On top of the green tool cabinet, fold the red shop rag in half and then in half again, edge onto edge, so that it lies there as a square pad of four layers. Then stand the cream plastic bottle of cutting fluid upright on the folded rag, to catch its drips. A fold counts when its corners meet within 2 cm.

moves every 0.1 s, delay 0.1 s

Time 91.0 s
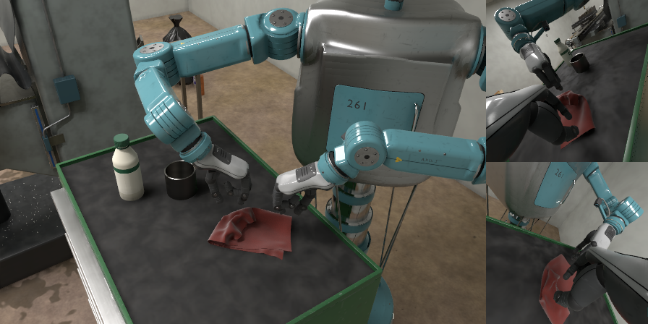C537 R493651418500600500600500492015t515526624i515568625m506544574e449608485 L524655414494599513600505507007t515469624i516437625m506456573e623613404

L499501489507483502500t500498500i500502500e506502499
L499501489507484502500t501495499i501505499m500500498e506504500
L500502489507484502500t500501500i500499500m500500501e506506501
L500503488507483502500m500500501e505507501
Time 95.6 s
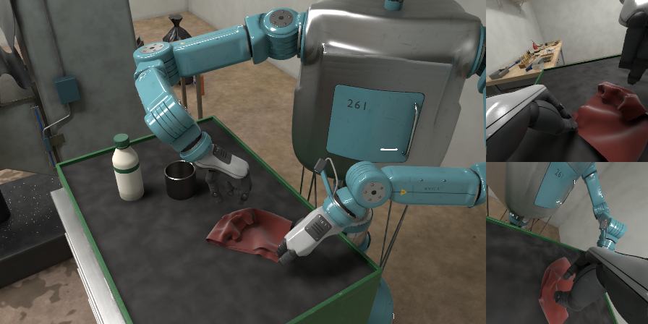C537 R493651419500600500600500492015t515526624i515568625m506544574e449608485 L519667396465588531563498578000t517460626i517451625m506456572e625626408

Rt547533486i501548492m497527544 Lt499486496i501509497m500500497
Rt548552469i508563478m496579545 Lm500500497
Rt524560457i511554473m498600517 Lm500500497
Rt494552461i509529480m501586484 Lm500500497
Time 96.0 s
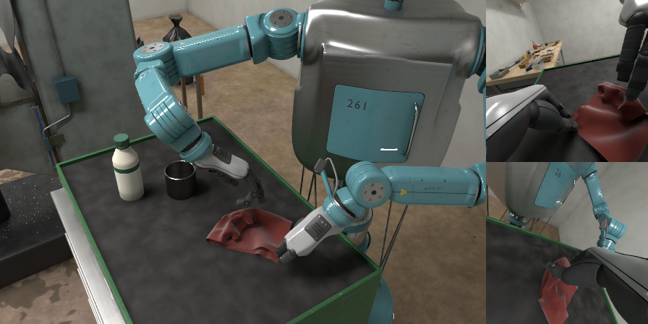C537 R493651419500600500600500492028t567562606i518623615m503588626e449608485 L519667396464588531563498578000t517460626i517450625m506456569e625626408

Rt487531475i506511489 Lm500500497
Rt490512491i503502498m501513488 Lm500500497
Rt499496505i502493506m500478515 Lm500500497
Rt494488514i502481516m500420518
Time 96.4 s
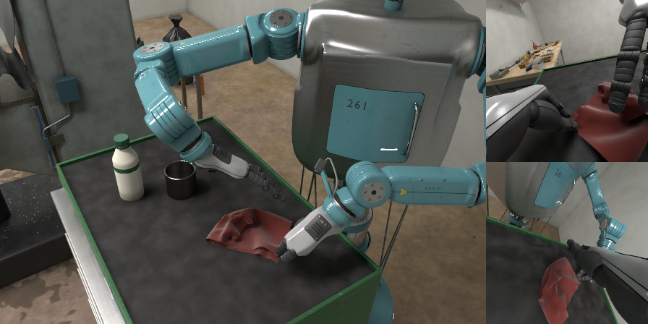C537 R493651419500600500600500492030t558602575i527642599m504651604e449608485 L519667397464588531563498578000t517459626i517450625m506456565e625626408

Rt485482517i503479516m501392481 Lm500499498
Rt476481513i502476515m501415444
Rt480489506
Rt489496500i500491504
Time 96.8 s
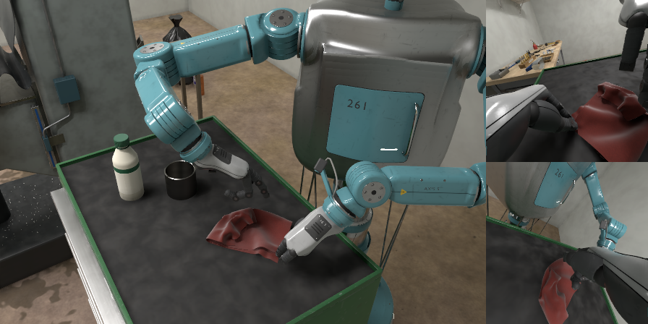C537 R493651419500600500600500492000t540584594i529617618m505540582e449608485 L519667397464588531563498578000t517459626i517450625m506455563e625626408

Rt496497501i499496502m500500491
Rt500497502
Rt500496502m500501498 L500499500t499489496i501507497m500500501
Rt500498500 L500497499t499500499i500497500m500501505
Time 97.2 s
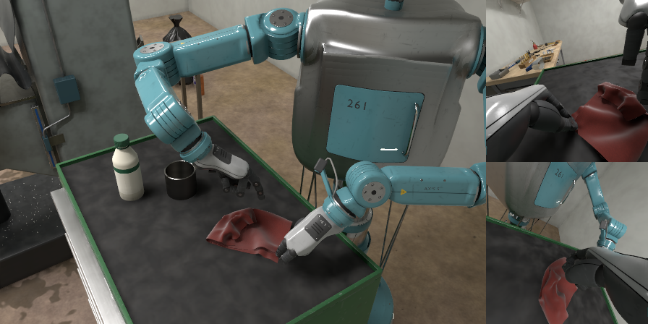C537 R493651419500600500600500492000t533580595i529610621m505540564e449608485 L519667397465588531563498578000t517459626i517450625m506455563e625626408

L501493500t500510499i499487501m500502508
L503489502t500515499i499484500m500500506
L506488505t499514499m500500503
L510491509m500500502
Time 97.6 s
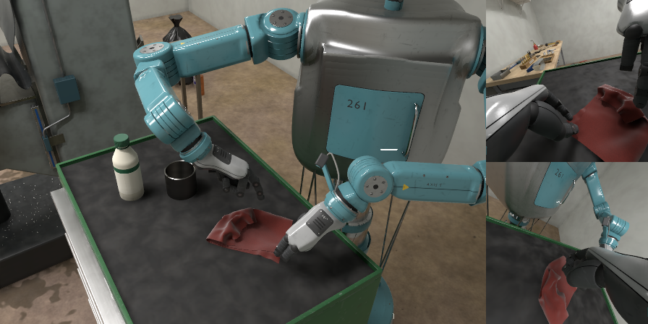C537 R493651418500600500600500492000t533578594i528610622m505541564e449608485 L520664397465588530562498578007t516468625i516437626m507456570e625625408

L511494511m500500502
L510497509t500502500m500500502
L506498506m500500502
Lm500500502
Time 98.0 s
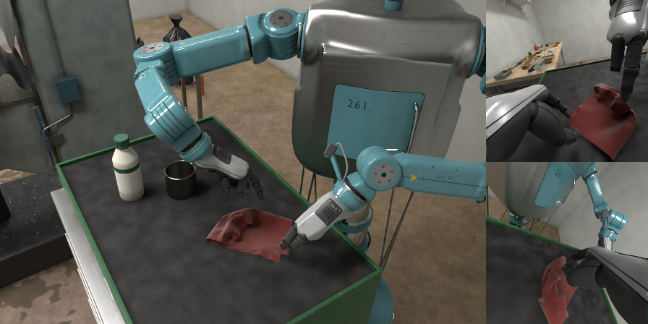C537 R493651418500600500600500492000t533578594i528610622m505541564e449608485 L524661401465588530562498578015t515474624i516432626m507456572e630625407

hold
hold
L500500500
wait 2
R498501496500502498500 L500501501500496499500
R497503491500504497500 L500501502499492499500
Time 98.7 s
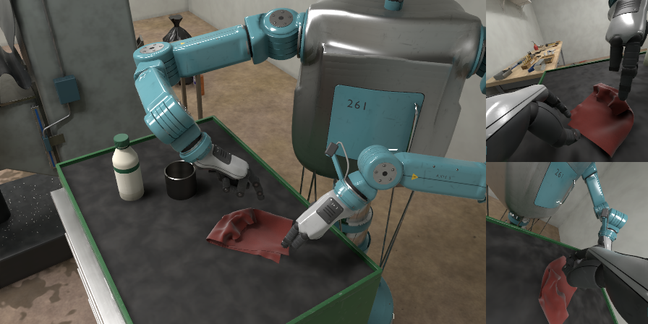C537 R493651418500600500600500492000t533578594i528610622m505541564e449608485 L524661401465588531562498578016t515475624i516432626m507456574e630625407

R496505486499506495500 L499500503499489499500
R495506483499508494500 L498500504499486498500
R495508481499509494500 L498501504498484498500
R496510481498508493500 L498501505498484498500e486502504
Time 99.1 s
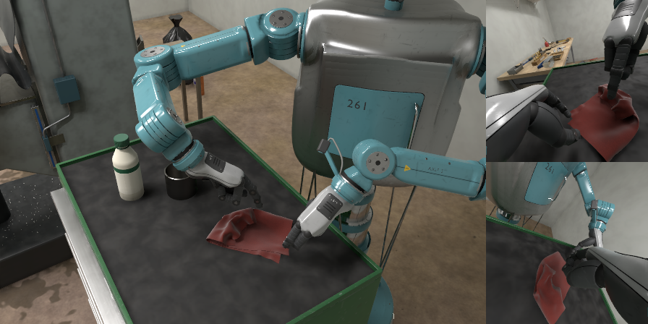C537 R492653413507600499598493483000t533578594i528610622m505541564e450610483 L524661402462589524549498587016t515475624i516432626m507456574e628627408

R498513480498508493500 L499501504498484498500e485501504
R501516481498507493500 L498501504498484498500e484503505
R503516483498505494500 L498504504499487499500e485505506
R503514487498504495500 L499506502499490499500
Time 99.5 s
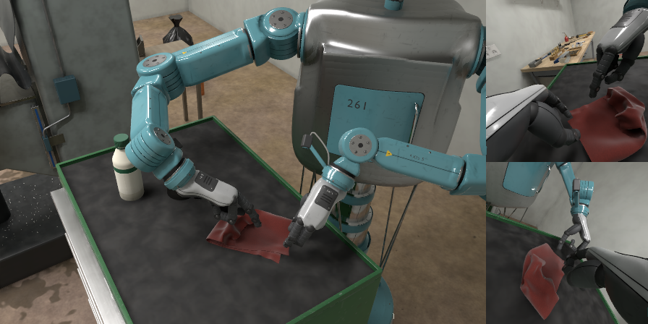C537 R491658405517598495594482472000t533578594i528610622m505541564e452614480 L523662403460591512527499596016t515475624i516432626m507456574e622628410

R503511491498503496500 L500509501499494499500
R502508494499502498500 L500511502
R501504496 L500508501500499500500
hold
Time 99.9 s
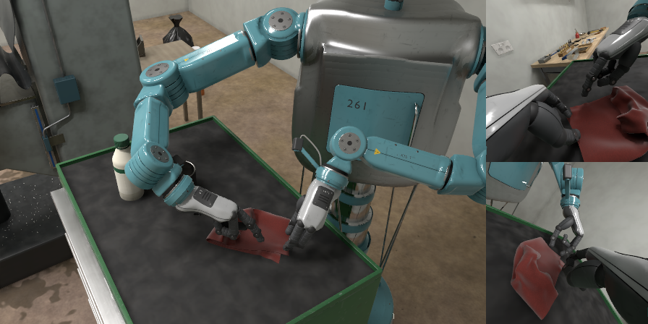C537 R493663400523597493592476469000t533578594i528610622m505541564e454618478 L523665404460591507518500598016t515475624i516432626m507456574e619630412

hold
hold
L500501499
L500504499
L500505500
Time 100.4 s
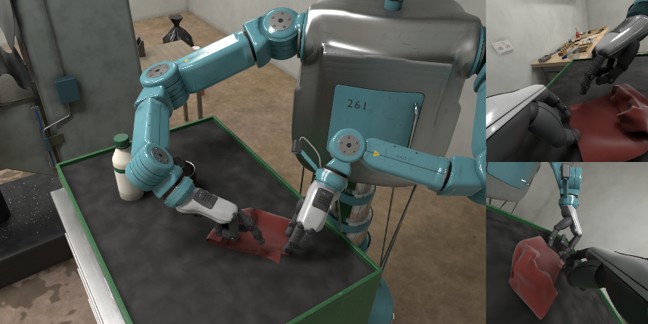C537 R493664400523597492592476469000t533578594i528610622m505541564e454618478 L523666404460591507517500599016t515475624i516432626m507456574e619631412

L500504500
R499500500500500499500 L500504500
L500503500
hold
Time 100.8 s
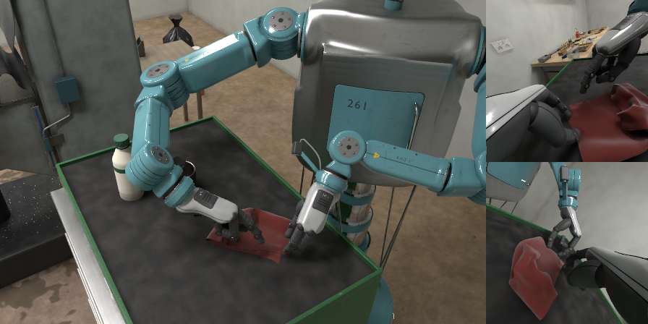C537 R493663400523597492592476469000t533578594i528610622m505541564e454618478 L523667404460591507517500599015t516474624i516432626m507456574e619631413

Li499500500
hold
Lt499500500
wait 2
L500498500t498501500
R500500500 L500497500
L498497500500497500500
